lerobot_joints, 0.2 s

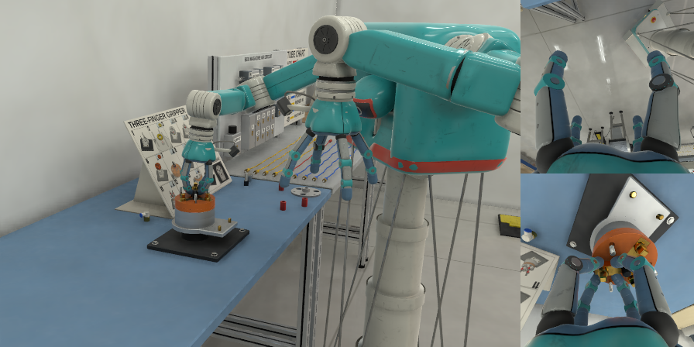R joints 52 37 -55 92 59 -88 16, 487 -177 128, 10 4 -99, 75 65 10, 20, tips 0 -16 122, 16 0 122, 0 18 122, -18 0 122. L joints 38 81 -24 128 -86 102 -37, 338 365 304, 0 0 -100, 0 -100 0, 126, tips 0 73 123, 73 0 123, 0 -73 123, -73 0 123. Torso joints 551. Base. Camera 637 1144 536, -22 -94 -26, -97 22 3
{"right_j1.pos": 52.1, "right_j2.pos": 37.3, "right_j3.pos": -54.6, "right_j4.pos": 92.3, "right_j5.pos": 59.5, "right_j6.pos": -88.3, "right_j7.pos": 15.6, "right_grip.pos": 16, "right_thumb_x.pos": 0.0, "right_thumb_y.pos": -15.7, "right_thumb_z.pos": 122.0, "right_index_x.pos": 15.7, "right_index_y.pos": 0.0, "right_index_z.pos": 122.0, "right_middle_x.pos": 0.0, "right_middle_y.pos": 17.9, "right_middle_z.pos": 122.2, "right_ring_x.pos": -17.8, "right_ring_y.pos": 0.0, "right_ring_z.pos": 122.2, "left_j1.pos": 38.1, "left_j2.pos": 81.2, "left_j3.pos": -24.3, "left_j4.pos": 127.6, "left_j5.pos": -85.8, "left_j6.pos": 101.5, "left_j7.pos": -36.6, "left_grip.pos": 100, "left_thumb_x.pos": 0.0, "left_thumb_y.pos": 72.7, "left_thumb_z.pos": 123.1, "left_index_x.pos": 72.8, "left_index_y.pos": 0.0, "left_index_z.pos": 123.1, "left_middle_x.pos": 0.0, "left_middle_y.pos": -72.8, "left_middle_z.pos": 123.1, "left_ring_x.pos": -72.8, "left_ring_y.pos": 0.0, "left_ring_z.pos": 123.1, "t1.pos": 551.1, "forward.pos": 0.0, "left.pos": 0.0, "turn_left.pos": 0.0}

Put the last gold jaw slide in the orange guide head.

{"right_j1.pos": 53.1, "right_j2.pos": 36.2, "right_j3.pos": -54.3, "right_j4.pos": 89.2, "right_j5.pos": 62.4, "right_j6.pos": -90.0, "right_j7.pos": 14.0, "right_grip.pos": 1, "right_thumb_x.pos": 0.0, "right_thumb_y.pos": -2.7, "right_thumb_z.pos": 115.0, "right_index_x.pos": -4.3, "right_index_y.pos": 1.0, "right_index_z.pos": 110.9, "right_middle_x.pos": 0.0, "right_middle_y.pos": -3.6, "right_middle_z.pos": 110.1, "right_ring_x.pos": 3.1, "right_ring_y.pos": 1.0, "right_ring_z.pos": 110.3, "left_j1.pos": 38.0, "left_j2.pos": 81.3, "left_j3.pos": -24.2, "left_j4.pos": 127.6, "left_j5.pos": -85.7, "left_j6.pos": 101.4, "left_j7.pos": -36.7, "left_grip.pos": 100, "left_thumb_x.pos": 0.0, "left_thumb_y.pos": 72.7, "left_thumb_z.pos": 123.1, "left_index_x.pos": 72.8, "left_index_y.pos": 0.0, "left_index_z.pos": 123.1, "left_middle_x.pos": 0.0, "left_middle_y.pos": -72.8, "left_middle_z.pos": 123.1, "left_ring_x.pos": -72.8, "left_ring_y.pos": 0.0, "left_ring_z.pos": 123.1, "t1.pos": 551.2, "forward.pos": 0.0, "left.pos": 0.0, "turn_left.pos": 0.0}
